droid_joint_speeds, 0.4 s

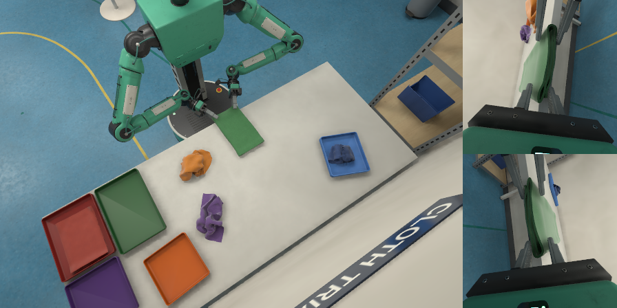R joints 42 44 -110 131 -51 -70 14, 389 -59 788, 85 47 -24, 28 0 96, 33. L joints 44 44 -112 131 -51 -70 15, 390 63 789, 85 -47 -25, -28 1 -96, 32. Torso joints 594. Base. Camera 1019 -326 2015, -31 17 -94, 53 85 -1

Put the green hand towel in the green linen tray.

[0.00, 0.00, 0.01, 0.02, 0.02, 0.00, -0.02, 0.88, 0.00, 0.01, 0.01, 0.00, -0.02, 0.00, 0.01, 0.88, 0.000, 0.000, 0.000, 0.000]
